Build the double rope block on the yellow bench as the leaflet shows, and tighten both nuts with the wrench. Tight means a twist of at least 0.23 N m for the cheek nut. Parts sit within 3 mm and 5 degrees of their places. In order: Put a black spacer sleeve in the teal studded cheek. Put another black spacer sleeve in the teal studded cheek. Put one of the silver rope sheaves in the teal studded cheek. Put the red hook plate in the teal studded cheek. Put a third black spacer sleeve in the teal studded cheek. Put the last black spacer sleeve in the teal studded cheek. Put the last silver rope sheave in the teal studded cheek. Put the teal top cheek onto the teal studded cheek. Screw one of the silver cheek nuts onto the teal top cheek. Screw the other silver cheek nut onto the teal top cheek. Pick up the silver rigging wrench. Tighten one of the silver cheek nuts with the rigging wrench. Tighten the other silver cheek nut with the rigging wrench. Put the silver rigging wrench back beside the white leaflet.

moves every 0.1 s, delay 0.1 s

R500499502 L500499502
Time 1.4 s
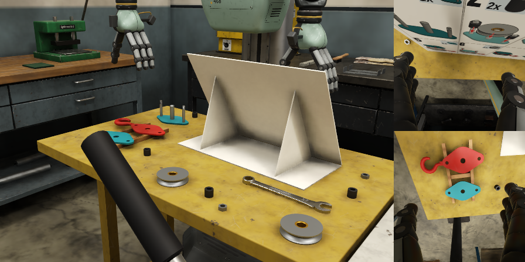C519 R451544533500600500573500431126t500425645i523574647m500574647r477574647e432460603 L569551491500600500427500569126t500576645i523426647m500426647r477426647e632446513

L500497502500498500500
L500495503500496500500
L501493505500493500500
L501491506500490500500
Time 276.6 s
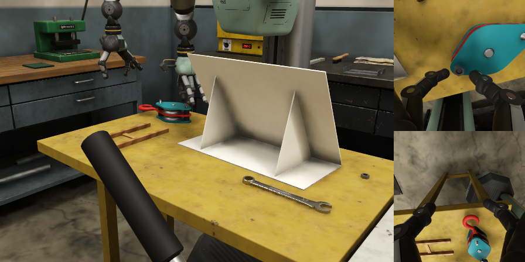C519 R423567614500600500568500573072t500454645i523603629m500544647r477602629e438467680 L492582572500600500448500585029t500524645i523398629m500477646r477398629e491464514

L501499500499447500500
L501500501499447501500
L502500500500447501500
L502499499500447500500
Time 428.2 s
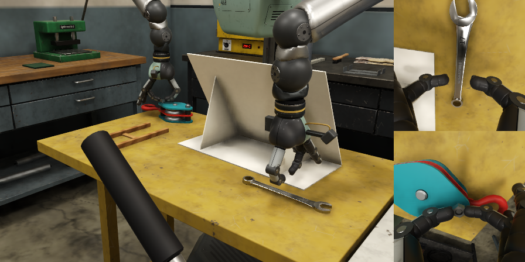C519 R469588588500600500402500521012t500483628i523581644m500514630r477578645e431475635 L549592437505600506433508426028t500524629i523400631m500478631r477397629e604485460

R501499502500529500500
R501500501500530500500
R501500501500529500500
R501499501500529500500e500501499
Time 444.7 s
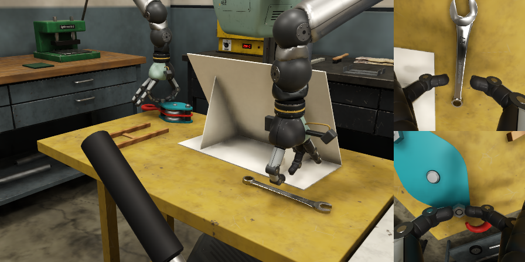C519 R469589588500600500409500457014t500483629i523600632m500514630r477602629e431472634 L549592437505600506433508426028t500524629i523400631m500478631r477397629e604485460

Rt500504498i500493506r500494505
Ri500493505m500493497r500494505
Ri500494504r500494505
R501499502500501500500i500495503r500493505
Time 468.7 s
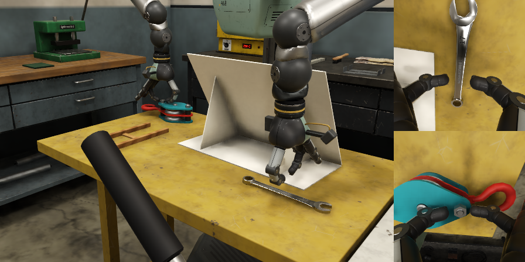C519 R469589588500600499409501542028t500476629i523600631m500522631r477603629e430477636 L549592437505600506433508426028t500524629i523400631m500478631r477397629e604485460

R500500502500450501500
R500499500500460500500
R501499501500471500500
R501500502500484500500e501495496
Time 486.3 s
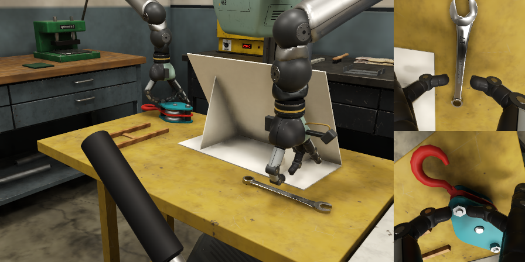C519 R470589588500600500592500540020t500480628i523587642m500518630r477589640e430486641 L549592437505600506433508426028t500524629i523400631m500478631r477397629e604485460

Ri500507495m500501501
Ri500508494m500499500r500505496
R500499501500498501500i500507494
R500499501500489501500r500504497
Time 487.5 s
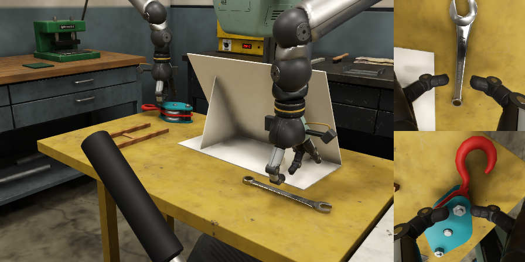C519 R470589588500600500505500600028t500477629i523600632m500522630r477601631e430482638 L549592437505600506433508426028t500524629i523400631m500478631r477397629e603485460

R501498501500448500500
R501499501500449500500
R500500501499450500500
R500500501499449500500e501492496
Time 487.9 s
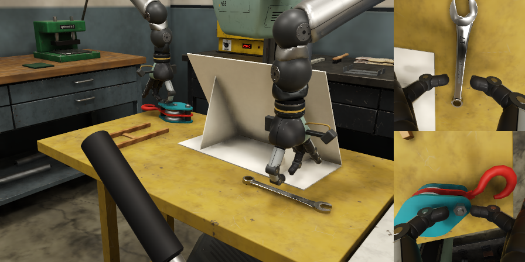C519 R470589588500600500432500574028t500477629i523600632m500522630r477601631e430479636 L549592437505600506433508426028t500524629i523400631m500478631r477397629e604486460

R500499501500448500500
R501499501500449500500
R501500502500451500500
R501499502500460501500
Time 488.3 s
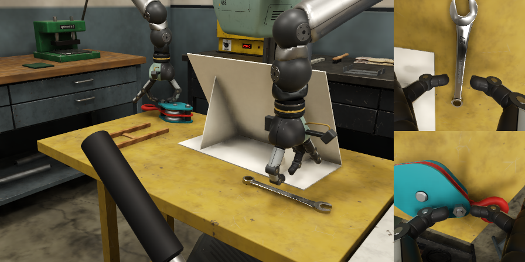C519 R469589588500600500400500504028t500477629i523600632m500522630r477601631e431475635 L549592437505600506433508426028t500524629i523400631m500478631r477397629e604485460

R501499501500471500500e501494495
R500500501500485500500
hold
hold
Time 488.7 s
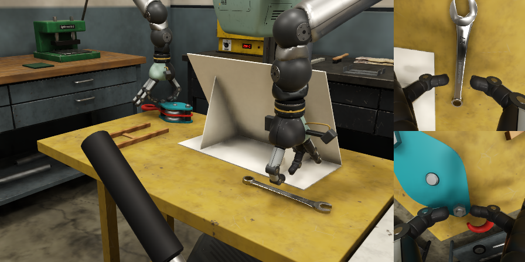C519 R469589587500600500408500460028t500477629i523600632m500522630r477601631e431473633 L549592437505600506433508426028t500524629i523400631m500478631r477397629e603485460

hold
R501499502500499500500
R501500502500498500500t500502500i500503497m500498500r500502498
R500500501500498500500t500505500m500495500
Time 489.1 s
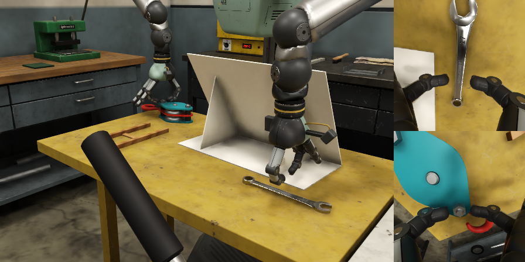C519 R469589588500600500409500459028t500477629i523600632m500522630r477601631e431473633 L549592437505600506433508426028t500524629i523400631m500478631r477397629e603485460

R500500501
Rt500504500m500495500
Rt500503500m500495500
Rt500503500m500495500
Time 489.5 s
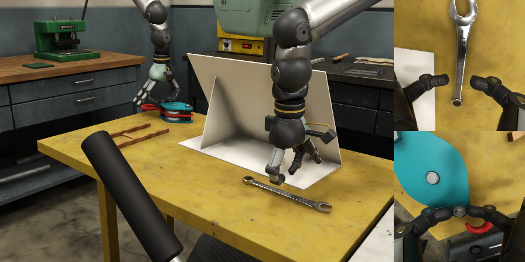C519 R469589588500600500409500458018t500481629i523599632m500517630r477600631e431473633 L549592437505600506433508426028t500524629i523400631m500478631r477397629e604485460

Rt500503500m500495500
Rt500504500m500501500
Rt500500499m500498499
Rt500501498i500502498m500495497r500500499
Rt500502497i500498502m500491496r500497503
Ri500495504m500492496r500494505
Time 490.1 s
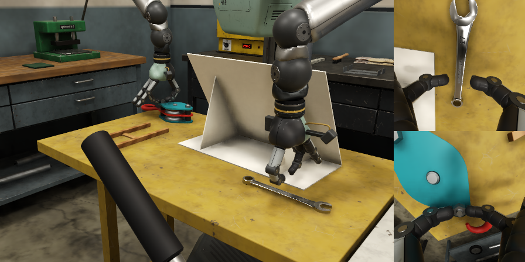C519 R469589588500600500409500458014t500483629i523599633m500515631r477600632e431473633 L549592437505600506433508426028t500524629i523400631m500478631r477397629e604485460

Rt500504498i500494505m500492497r500494505
Ri500494504r500494505
Ri500495503r500495504
Ri500497502
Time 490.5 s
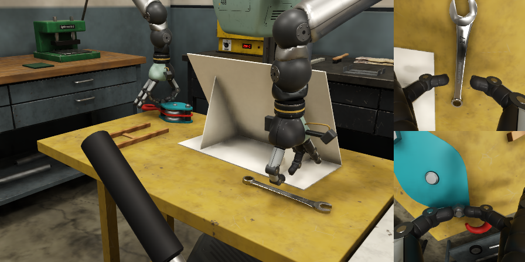C519 R469589587500600500409500458012t500483628i523593638m500513630r477593637e431473633 L549592437506600506433508426028t500524629i523400631m500478631r477397629e604485460

Rr500498501
R501499502499501500500
R501499502499508500500i500502498r500498501
R501499502500515500500r500496502
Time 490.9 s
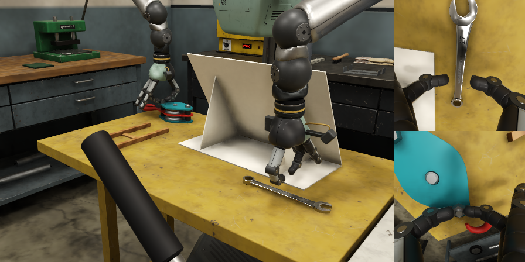C519 R469589587500600500409500458012t500483629i523587642m500513631r477589640e431473634 L549592437505600506433508426028t500524629i523400631m500478631r477397629e604485460

R501500501500519500500
R501500501500519500500m500492496r500495502
R501499502500515500500r500495502
R501499501500511500500r500495502
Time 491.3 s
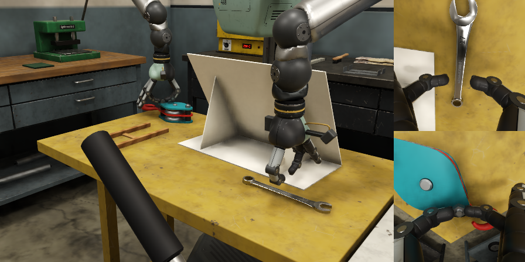C519 R469589588500600500402500482012t500484628i523584643m500514631r477585642e431475634 L549592437505600506433508426028t500524629i523400631m500478631r477397629e604485460

R501500501500506500500r500495502
hold
hold
R501500501499508500500
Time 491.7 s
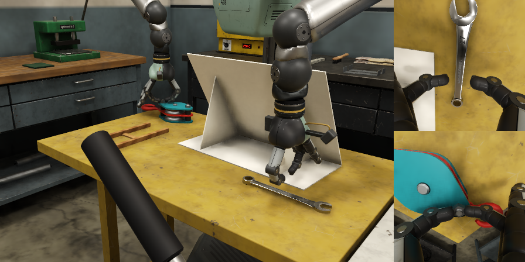C519 R469589588500600500400500492012t500484628i523583643m500514631r477579644e431475635 L549592437505600506433508426028t500524629i523400631m500478631r477397629e604485460

R501500501499516500500
R501500502500519500500
R501500502500519500500e500500499
R501500502500515500500
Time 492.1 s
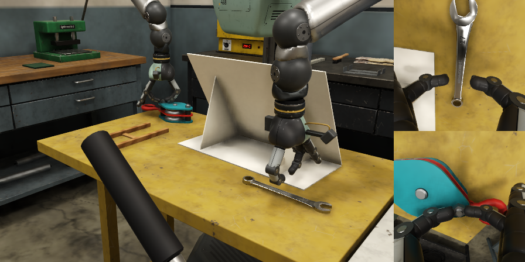C519 R469589588500600499401500511012t500484628i523583643m500514631r477578645e430476636 L549592437505600506433508426028t500524629i523400631m500478631r477397629e604485460

R501500502500510500500
R501499502500506500500
hold
hold
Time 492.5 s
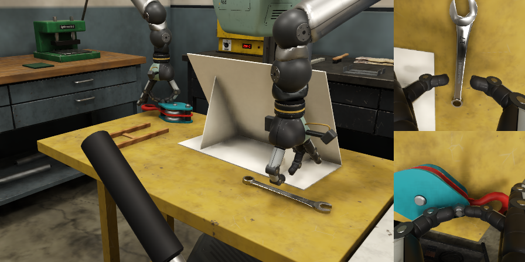C519 R469589588501600499404501528012t500484628i523583643m500514631r477578645e430476636 L549592437506600506433508426028t500524629i523400631m500478631r477397629e603485460

R501500501500508501500
R501500501500516501500
R501500501500519500500
R501500501500519500500
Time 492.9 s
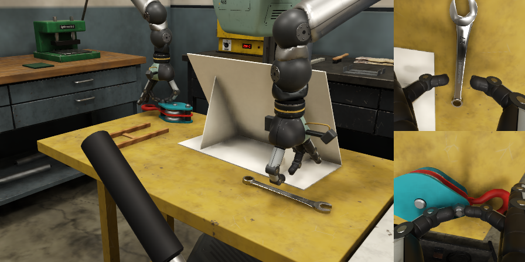C519 R469589588500600500408500539012t500484628i523583643m500514631r477578645e430477636 L549592437505600506433508426028t500524629i523400631m500478631r477397629e603485460

R501499502500515500500
R501499502499511500500t500502500m500491495
hold
R501500501500502500500
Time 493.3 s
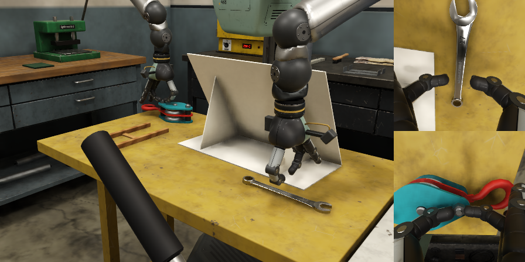C519 R469589588500600499419500559012t500484628i523583643m500513631r477578645e430478637 L549592437505600506433508426028t500524629i523400631m500478631r477397629e603485460

R501500501
hold
R501499501500501500500
R501500501500507500500
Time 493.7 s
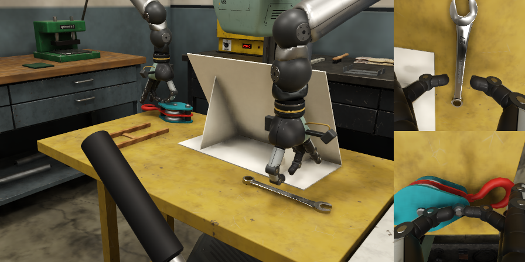C519 R469589588500600499420500560012t500484629i523583643m500513630r477578645e430478637 L549592437505600506433508426028t500524629i523400631m500478631r477397629e603485460

R501500501500515500500
R501500501500519500500
R501500501500518500500
R501500501500514500500
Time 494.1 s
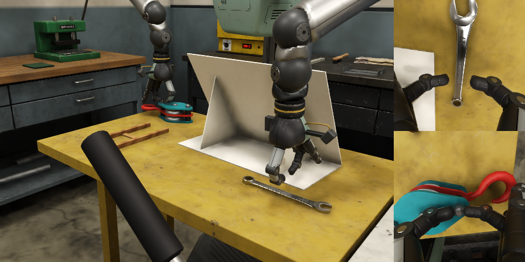C519 R469589588500600500433500574012t500483629i523583643m500513630r477578645e430479638 L549592437505600506433508426028t500524629i523400631m500478631r477397629e603485460

R501500501500511501500
hold
hold
hold
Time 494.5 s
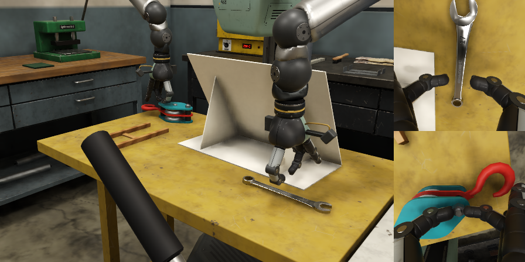C519 R469589588500600500446500584012t500483629i523583643m500513630r477578645e430480638 L549592437505600506433508426028t500524629i523400631m500478631r477397629e603485460

R501500501499508500500e500499499
R501500501499516500500 Le498502499
R501500501500519500500
R501499501500518500500
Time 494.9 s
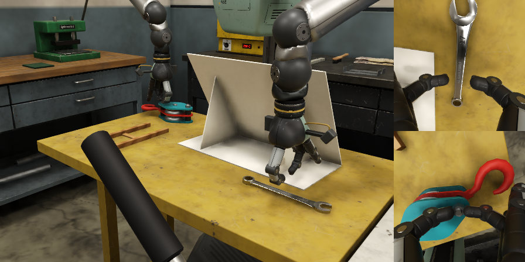C519 R469589588500600499457501590012t500483629i523583643m500513630r477578645e430480638 L549592437505600506433508426028t500524629i523400631m500478631r477397629e603485460

R501500500500515500500
R501500500500511500500
R501500500500506500500
hold
